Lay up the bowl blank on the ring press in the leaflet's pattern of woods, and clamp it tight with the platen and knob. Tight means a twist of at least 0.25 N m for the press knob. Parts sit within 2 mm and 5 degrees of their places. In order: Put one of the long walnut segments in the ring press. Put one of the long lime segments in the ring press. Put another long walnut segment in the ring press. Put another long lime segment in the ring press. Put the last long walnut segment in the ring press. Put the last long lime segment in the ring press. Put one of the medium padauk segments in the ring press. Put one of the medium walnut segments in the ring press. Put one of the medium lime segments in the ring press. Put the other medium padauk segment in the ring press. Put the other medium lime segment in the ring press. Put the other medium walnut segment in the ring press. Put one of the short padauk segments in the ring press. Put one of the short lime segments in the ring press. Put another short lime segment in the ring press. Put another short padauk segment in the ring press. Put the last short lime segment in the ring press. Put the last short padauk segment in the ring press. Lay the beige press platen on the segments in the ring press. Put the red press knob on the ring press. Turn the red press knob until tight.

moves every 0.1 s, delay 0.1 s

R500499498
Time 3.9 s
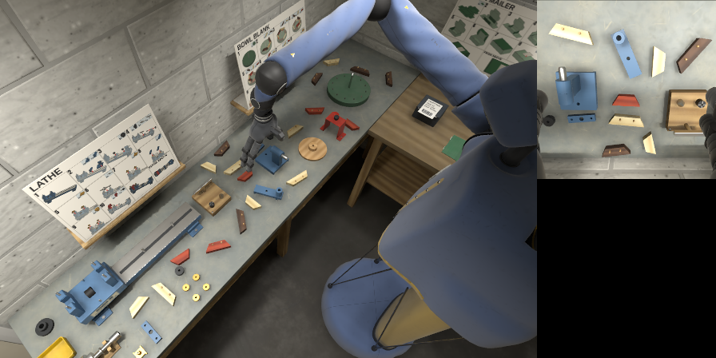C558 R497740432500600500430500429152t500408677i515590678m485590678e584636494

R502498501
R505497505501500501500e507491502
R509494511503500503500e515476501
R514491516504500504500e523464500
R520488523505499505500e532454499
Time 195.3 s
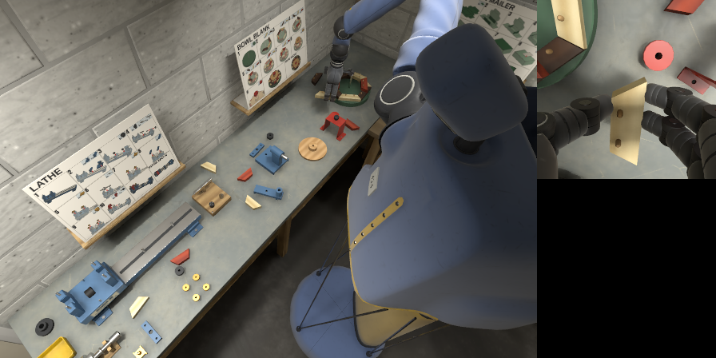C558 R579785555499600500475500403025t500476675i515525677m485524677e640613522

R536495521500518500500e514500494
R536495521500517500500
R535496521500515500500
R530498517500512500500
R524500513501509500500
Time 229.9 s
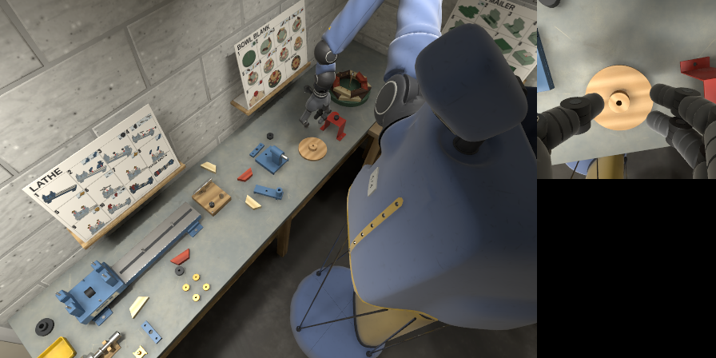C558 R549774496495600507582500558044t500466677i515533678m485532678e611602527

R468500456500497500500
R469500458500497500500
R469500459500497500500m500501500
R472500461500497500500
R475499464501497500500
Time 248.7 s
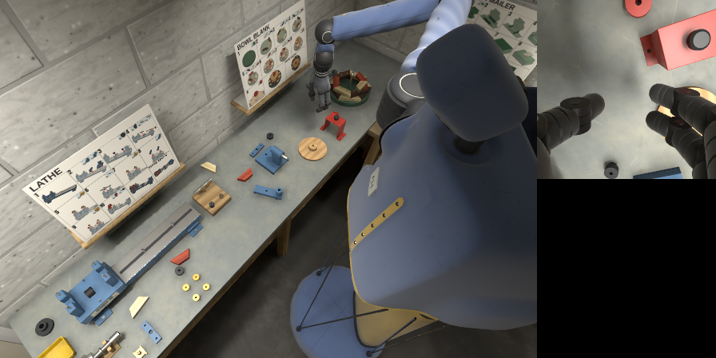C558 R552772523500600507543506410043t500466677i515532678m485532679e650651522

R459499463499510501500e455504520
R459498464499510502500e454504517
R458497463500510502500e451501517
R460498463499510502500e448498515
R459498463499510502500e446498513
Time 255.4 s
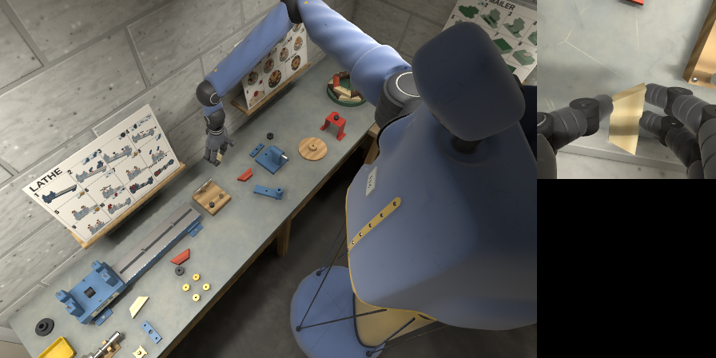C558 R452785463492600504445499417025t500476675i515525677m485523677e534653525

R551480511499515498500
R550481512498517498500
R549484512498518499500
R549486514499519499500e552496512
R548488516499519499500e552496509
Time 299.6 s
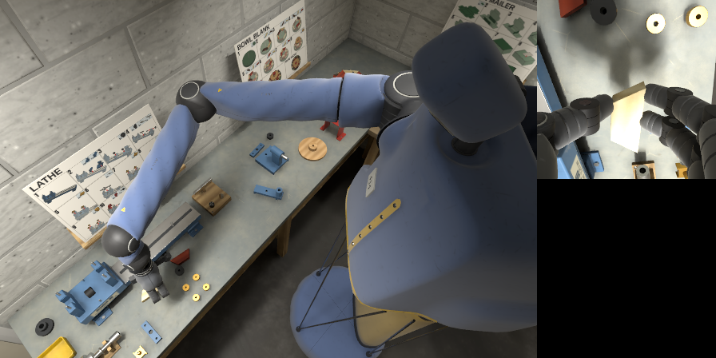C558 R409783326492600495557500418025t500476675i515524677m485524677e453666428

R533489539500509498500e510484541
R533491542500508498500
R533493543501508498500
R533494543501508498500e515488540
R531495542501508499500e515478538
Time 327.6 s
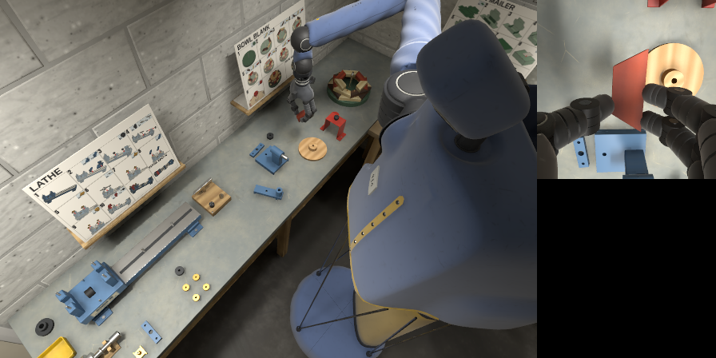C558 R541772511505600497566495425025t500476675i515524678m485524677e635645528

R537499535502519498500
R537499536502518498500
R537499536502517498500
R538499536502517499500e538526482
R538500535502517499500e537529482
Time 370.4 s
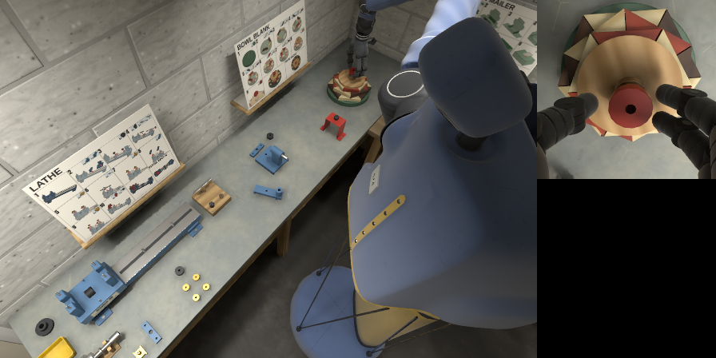C558 R609777589500600499546500411056t500460677i515539678m485539678e655618517

R498498497501448500500e478487508
R498498497501448501500e478487507
R500498497500448501500e477488508
R500499496500448500500e477490508
R500498497500448500500e476491508
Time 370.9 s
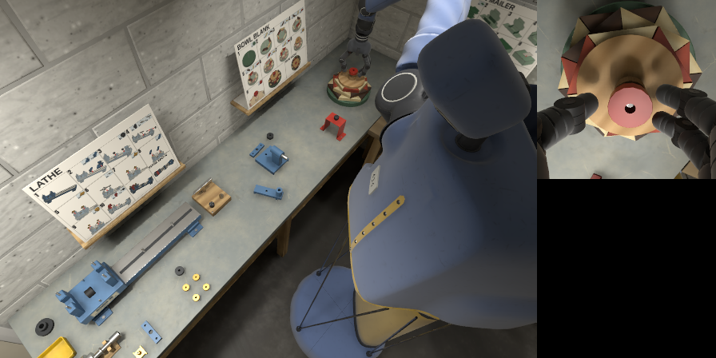C558 R608777588500600500600500490056t500460677i515539678m485539678e644608519

R500499497500448500500e476492507
R501499498500454500500e479494507
R500498498500466501500
R500498498500479501500
hold
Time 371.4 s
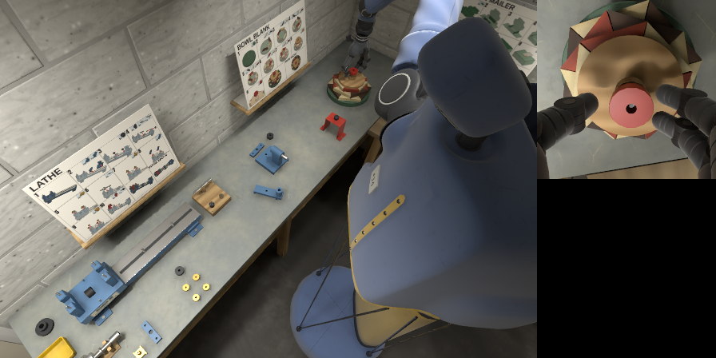C558 R608777587500600499582500558056t500460677i515539678m485539678e637603520

R501498499500499500500
Rt500503500i500498500m500498500
Rt500511500i500490500m500490500
Rt500513500i500488500m500488500
Rt500503499i500498500m500499500
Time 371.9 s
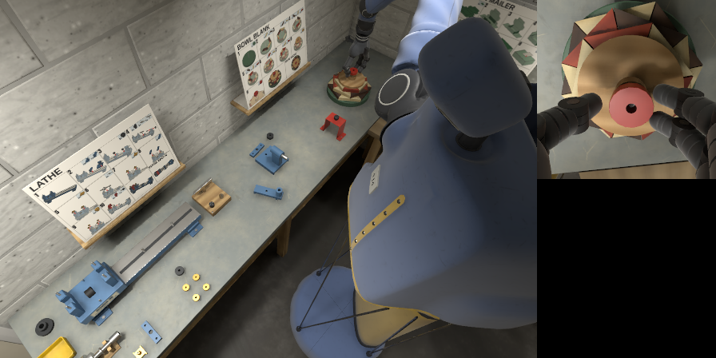C558 R608777587500600499579501561040t500469677i515532678m485531678e636603521

Rt500509497i500493498m500494498
Rt500517493i500485495m500488496
Rt500526490i500478493m500480494
Rt500524490i500477493m500481494
hold
Rt500524490i500476492m500481494
Rt500523491i500477493
Rm500482495
Rt500522491i500478493m500483495
Rt500521492i500479494
R499498499500508500500m500484495
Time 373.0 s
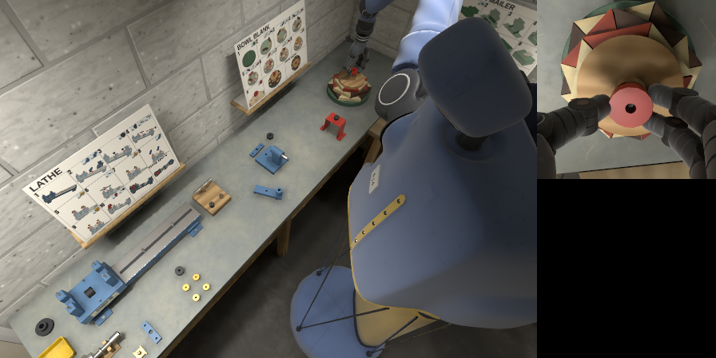C558 R608777587500600499580500561031t500475675i515530678m485527677e636603521

R499498499500520500500t500520492
R499498500501532500500t500520493i500480494e511516501
R499498500501543500500m500485496e515519500
R499498500500548500500t500519493i500481494e515521500
R499498501500548500500m500486496e513522500
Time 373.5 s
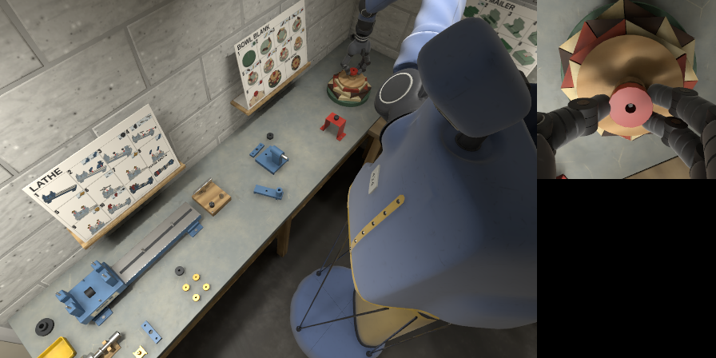C558 R608777587500600500600500510031t500474675i515530678m485526677e644608519

R499498501500549500500i500482495e513522500
R500498501500550500500t500518494m500487496e512522501
R500499501500550500500t500517494e511522501
R501498501500549500500i500483495e511522500
R501498501500549500500m500488496e511523500
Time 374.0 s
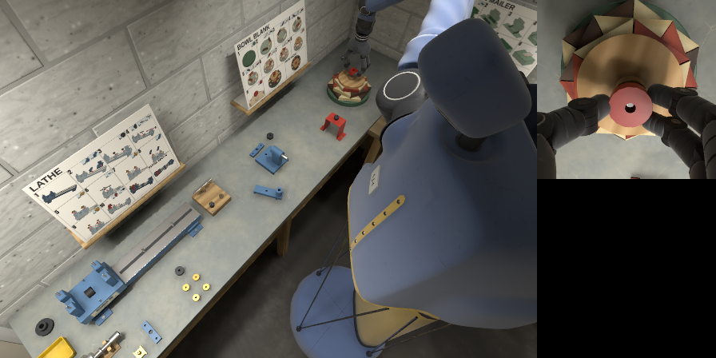C558 R608777588499600500567500425031t500474675i515530678m485526677e654617517

R501499500500548499500t500516494e510523500
R502498500500549499500e509524500
R502498500500549500500e509524499
R502499499500549500500e508524499
R502498499500549499500e508524499
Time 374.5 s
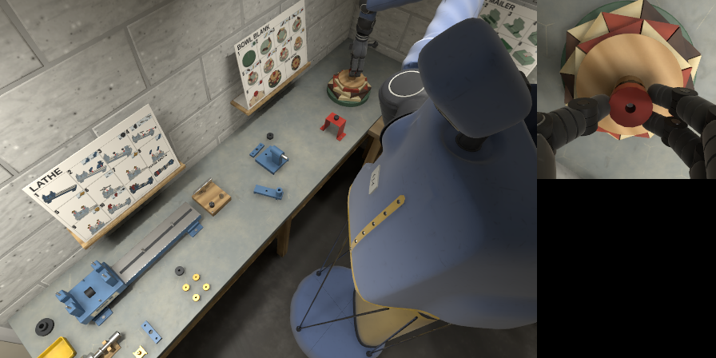C558 R609777589499600500489500401031t500474675i515530678m485527677e661625515

R502498499500549499500e506524500
R502499498500550500500e506524499
R502499498500549500500e505524499
R502498497500549500500e504525499
R501499497500549500500e504525498
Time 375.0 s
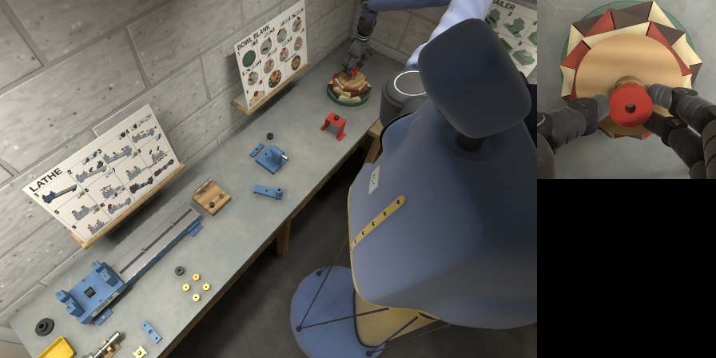C558 R610777589500600501414500450031t500474675i515530678m485527677e668637511

R501499497499549500500e503524500
R500498496499549500500e502524499
R500499496500549500500e502523499
R500498496500549499500e502525497
R499499496500549499500e499523499
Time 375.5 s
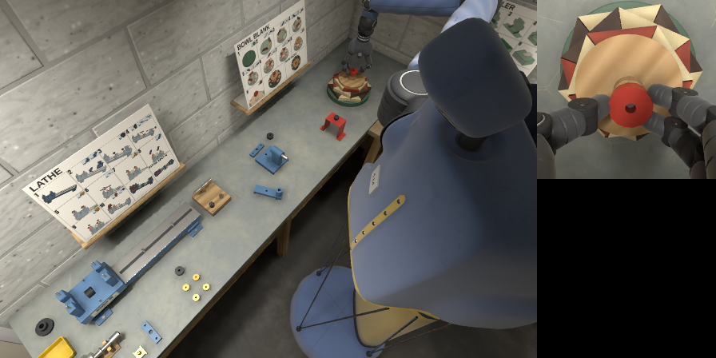C558 R610777588500600500408500540031t500475675i515530678m485527677e673649508

R499498497500549500500e499522500
R499499497500549500500e498521500
R498498497499549500500e497522500
R498498498499548500500e495520501
R498498498500542500500e494508504
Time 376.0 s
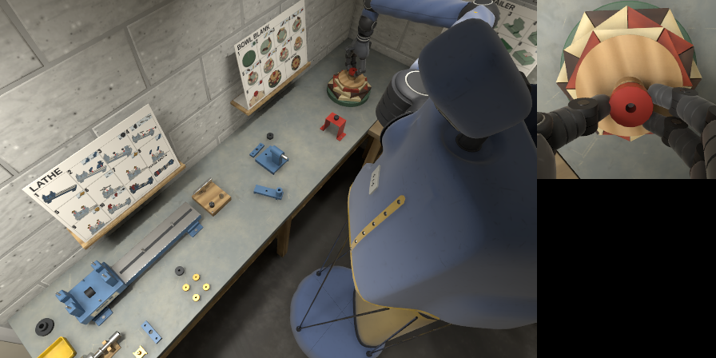C558 R610777587500600500487500599031t500474675i515530678m485527677e676662505

R498499498500533500500t500517494i500482495m500487497e492489508
R499498498500520499500e492486508
R499498499500508500500e493495506
hold
hold
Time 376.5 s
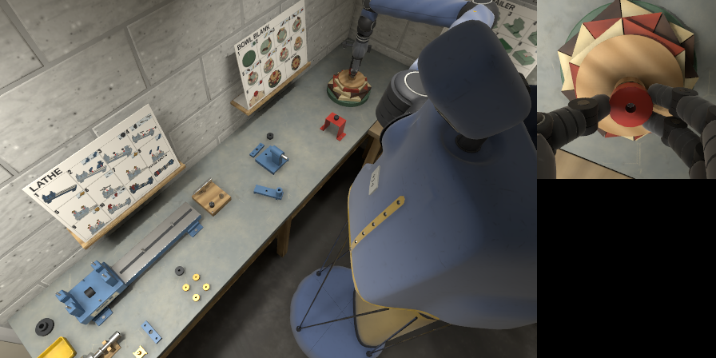C558 R609777587500600500529500596031t500474675i515530678m485526677e675658506

Rt500514495i500485496m500490497
Rt500507498i500493498m500495499
Rt500499500i500501500m500501500
Rt500498500i500502500m500502500
Rt500497500i500503500m500503500
Rt500497500i500503500m500504500
Rt500490500i500508500m500509500
Rt500491501i500505500
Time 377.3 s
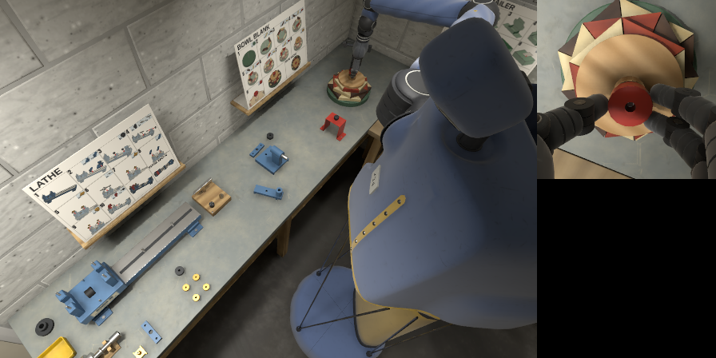C558 R609777587500600500529500596038t500470676i515533678m485530678e675658506

Rt500493501m500506501
hold
Rt500498500m500502500
R499499498500491499500
R500499498500479499500
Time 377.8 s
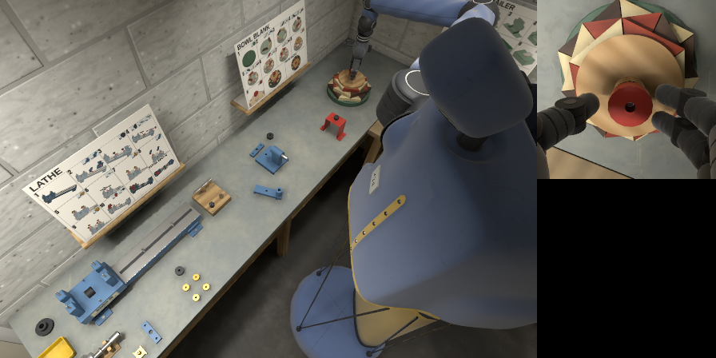C558 R609777587500600500524500597055t500460677i515538678m485538678e675657506

R500498499500466500500e493489506
R500498499500456501500e492486508
R501498500500451500500e490483508
R500498500500450500500
R499499500500450500500
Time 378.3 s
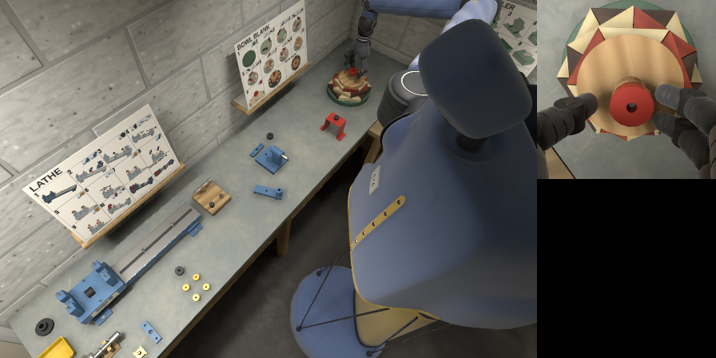C558 R610777587500600500446501584056t500460677i515538678m485539678e673647508

R500499500500450500500e488481509
R500498501500450500500e488483508
R499498501500450501500
R499499500500450500500
R499498500501450500500e483482510
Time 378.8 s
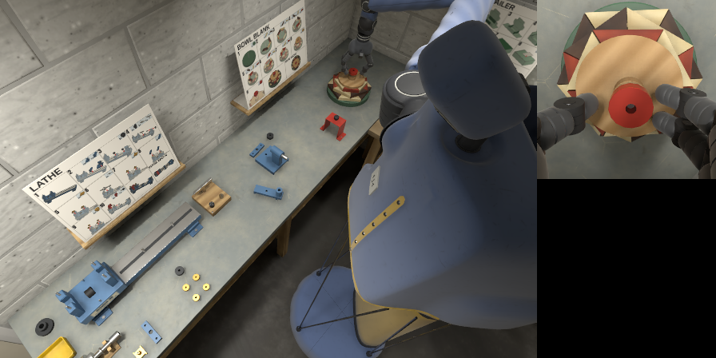C558 R610777588500600500401500513056t500460677i515538678m485539678e668638511

R498498501501450500500e484485509
R499498500500450500500e481484510
R499499500500450500500e479484510
R498498500500449500500e479484510
R497498499500448500500e478485510
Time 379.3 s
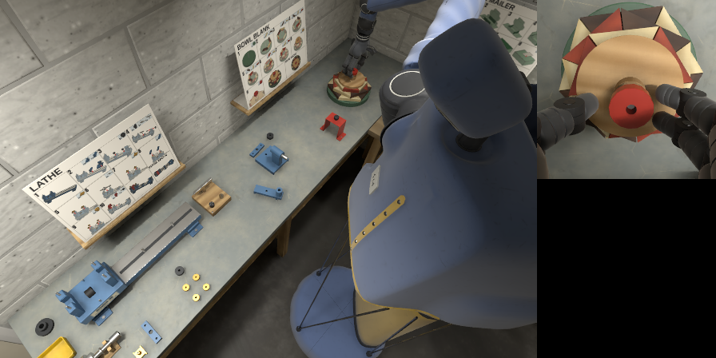C558 R610777589500600500440500420056t500460677i515538678m485539678e659624515

R497498499500447501500e477484510
R498499498500448501500e477486509
R498498498501447500500e477486509
R497498498501447500500e477488508
R498498498500447500500e476489508
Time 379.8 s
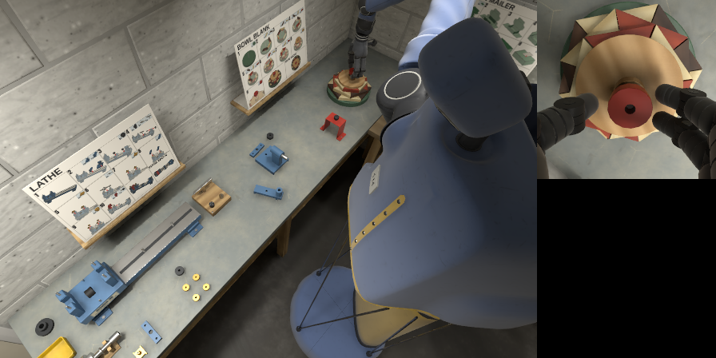C558 R608777589500600500536500407056t500460677i515538678m485539678e649613518

R499499497500447500500e476490508
R499498497500447501500e476490508
R499498496500447501500e476491508
R500499497500448500500e476493507
R500498497500447500500e475494507
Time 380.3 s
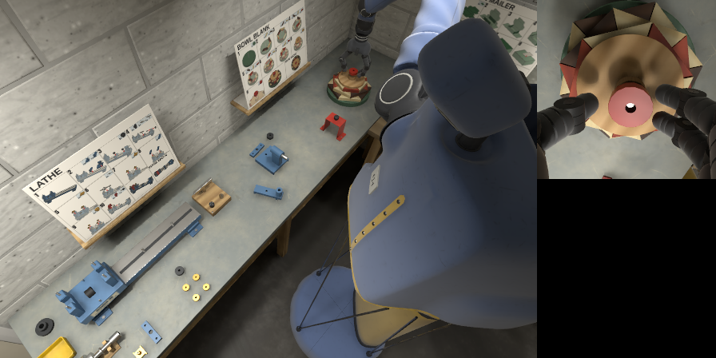C558 R608777588500600499598500482056t500460677i515538678m485539678e637604521

R500498497500448501500e476494507
R501498497500450501500e477495507
R501499498500458500500e480499506
R501499498500470500500
R501498498500484500500
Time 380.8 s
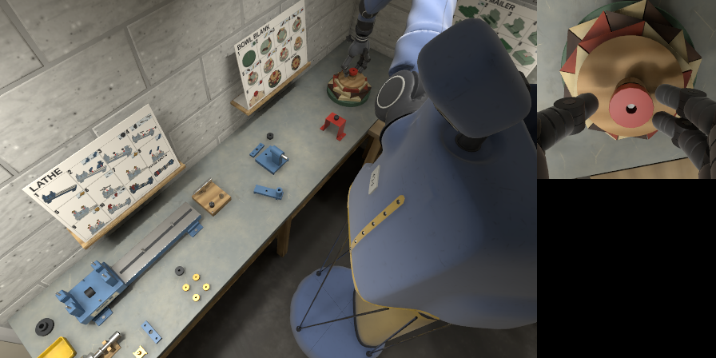C558 R608777587501600499582500557056t500460677i515538678m485539678e629600522

hold
hold
Rt500505500i500495500m500495500
Rt500512500i500488500m500488500
Rt500512500m500488500
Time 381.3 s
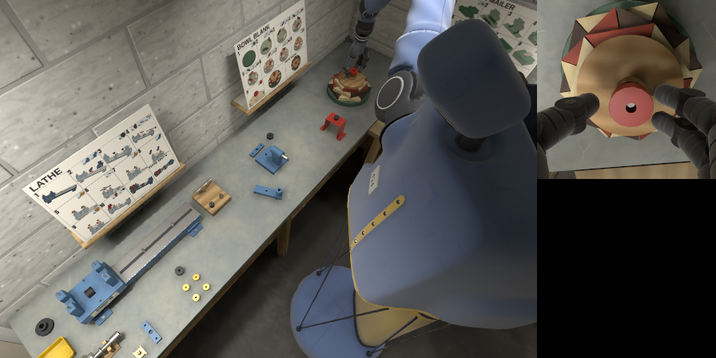C558 R608777587500600499577500564046t500465677i515533678m485534678e627599522

Rt500503499i500497499m500498499
Rt500509497i500491497m500494498
Rt500515494i500485495m500489496
Rt500521492i500480494m500484495
Rt500521491i500479493m500483495
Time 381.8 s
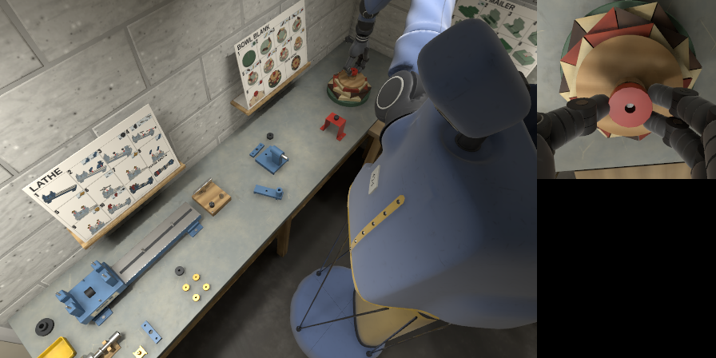C558 R608777587501600499577500563031t500474675i515529678m485527677e627599522

Rt500524490i500475492m500480494
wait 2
R499498498500512501500t500523491i500477492m500482494
R499498499500525501500
R499498499500537500500t500522492i500478493m500482495
R498498500500546500500e517518501
R498498500500550500500e520520500
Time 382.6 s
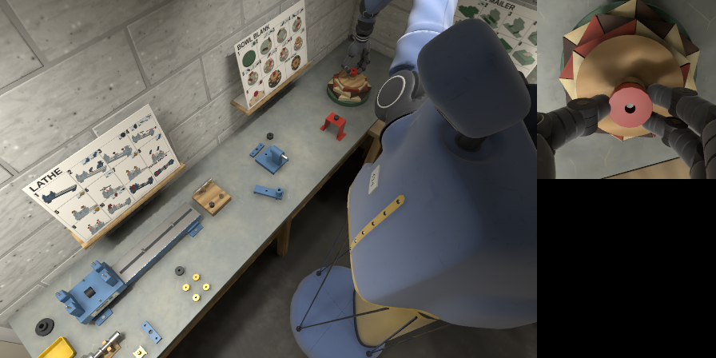C558 R608777587500600500594500535031t500474675i515529678m485527677e630600522

R499498501500550500500t500521492m500483495e517520500
R500498501500550500500t500519493i500479494m500484495e516520500
R500498501500550500500i500480494e516520500
R500498501500551500500t500518493m500485495e515521500
R500498501500551499500i500481495m500486496e514522500
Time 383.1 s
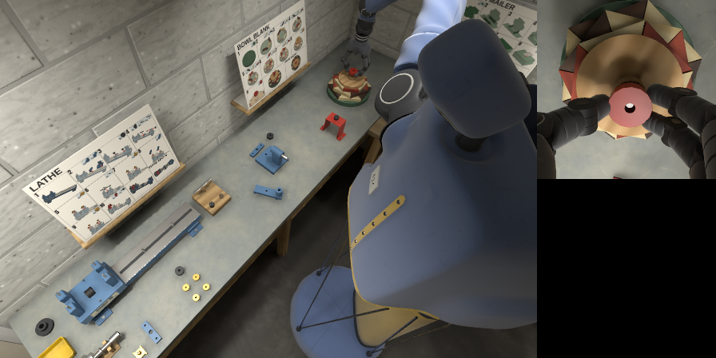C558 R608777588499600499578500437031t500474675i515529678m485527677e645609519

R501498501500550499500t500517494e513522500
R501499500500549500500i500482495e512521500
R501499500500550500500t500516494m500487496e513522500
R502499500500549499500e512523500
R502499499500550499500t500515495i500483495e511523499
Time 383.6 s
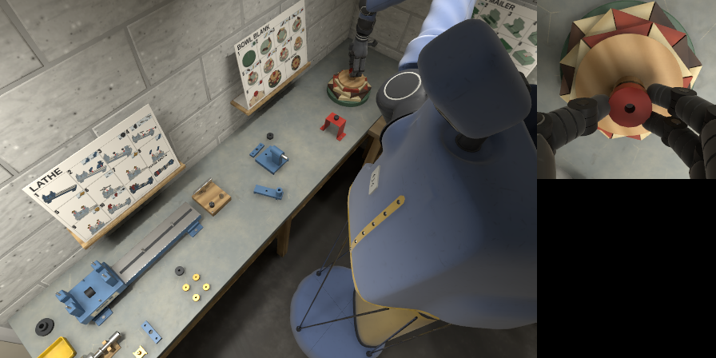C558 R609777589499600500504500400031t500474675i515529678m485527677e653616517

R502499499500550499500m500488497e511523498
R502499499500550500500e511524498
R502499498500550500500e510524498
R502499498500549500500t500514495i500484495e508524499
R502499498500550499500m500489496e508525499
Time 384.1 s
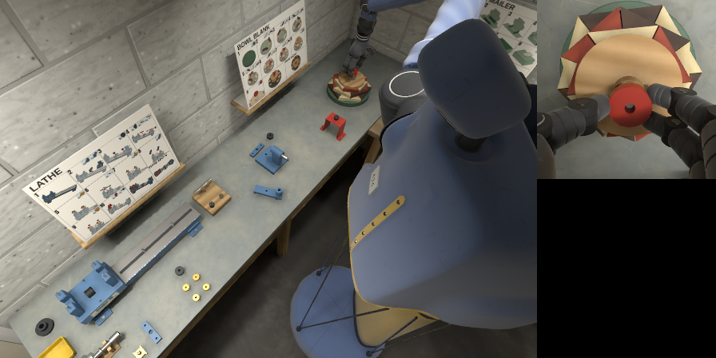C558 R610778588499600500421500439031t500474675i515529678m485527677e662627514

R501499497500550499500e507525499
R501499497500550500500i500485495e506523498
R501498497500550500500e505523498
R501498497499549500500e505526499
R500498497499549500500t500516495i500482495m500487497e503526499
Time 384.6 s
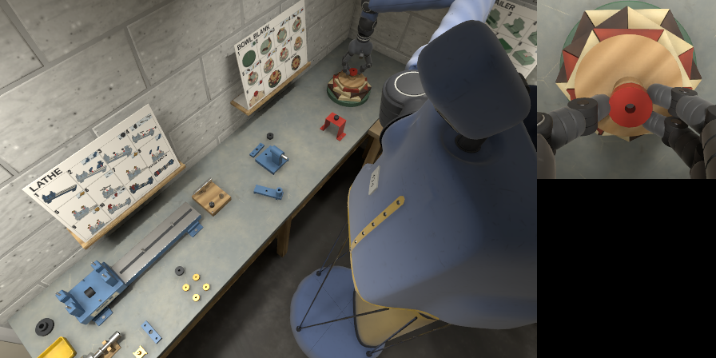C558 R610778588500600501404500529031t500474675i515529678m485527677e670639510

R500499497500550499500t500516494m500486496e502524500
R499498497500550499500e502525500
R499498497500549500500m500487496e501524499
R498498497500550500500e499523500
R498499497500549500500e497518501
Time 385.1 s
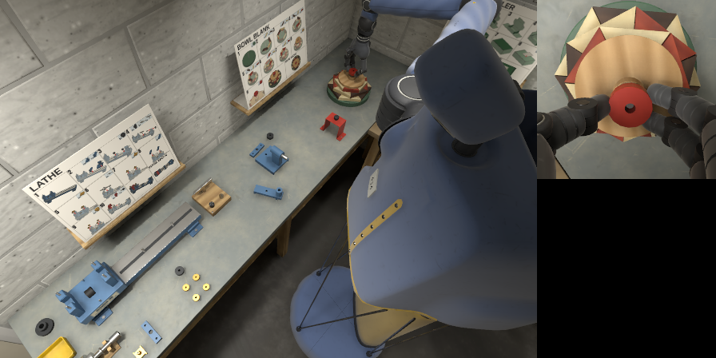C558 R610778587500600500477500597031t500474675i515529678m485527677e675653507

R498498498500540500500e493503505
R499498498500530500500t500515495i500483495m500488497e493498506
R499499498500516500500
hold
hold
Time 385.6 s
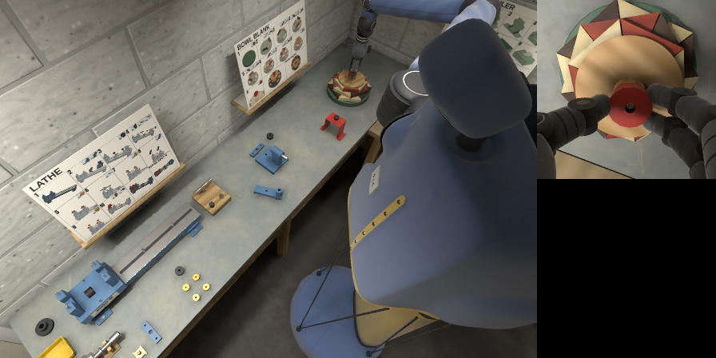C558 R609778587500600500532500595031t500474675i515529678m485527677e675654507

Rt500514495i500484495
Rt500510497i500488497m500492498
Rt500503499i500497499m500498499
Rt500499500i500501500m500501500
Rt500498500i500502500m500502500
Rt500497500i500503500m500503500
Rt500495500i500504500m500504500
Rt500490500i500508499m500510500
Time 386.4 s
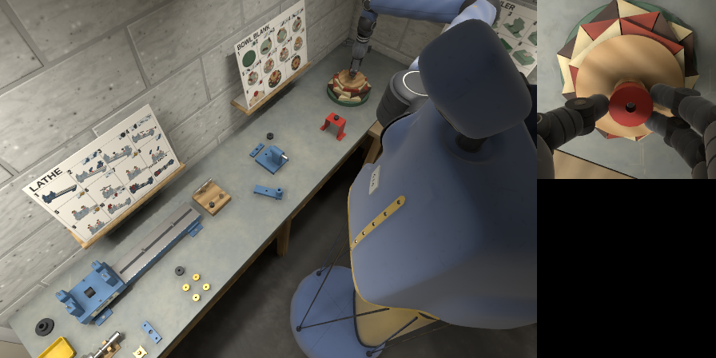C558 R609778587500600500532500595040t500470676i515534679m485531677e675654507

Rt500491501m500508501
Ri500503500
Rt500497501
R499498499500497500500
R499498499500487500500
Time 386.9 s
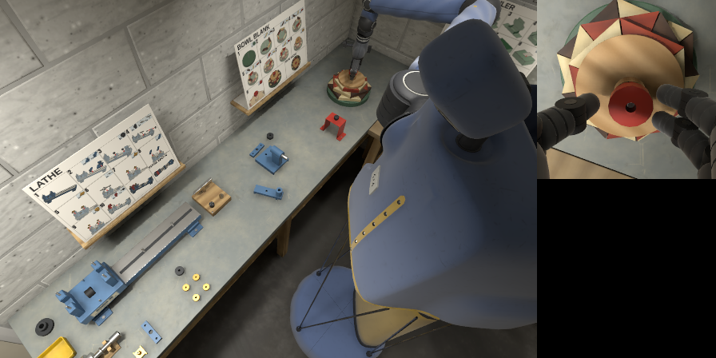C558 R609778587500600500531500595055t500461677i515539678m485538678e675654507

R500498499500474500500t500499500
R500498499500461499500
R500499500500453500500e487484509
R500499500500450500500e487484509
R501498500500450500500e487482509
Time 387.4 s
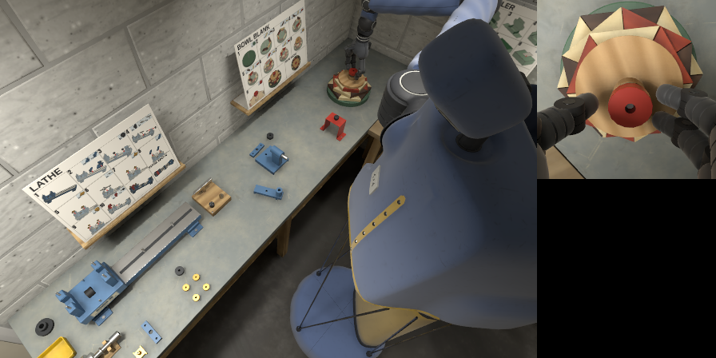C558 R610778587500600500467500594056t500460677i515539678m485538678e672646509

R501498500500449500500e486481509
R500499500500450500500e485481509
R499498500500450500500e483481510
R499498501500449500500e482481510
R500498501500450500500e482483510
